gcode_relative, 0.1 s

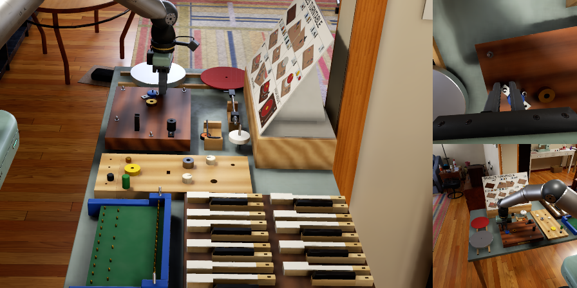R 489 453 824, 0 0 -100, -9 -100 0, 15. Base. Camera 542 -1275 1673, 5 86 -51, 100 -4 5

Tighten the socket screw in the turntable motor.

G91 G1 X-0.5 Y1.3 Z-0.1 A0.1 B0.1 C12.7 S22.1
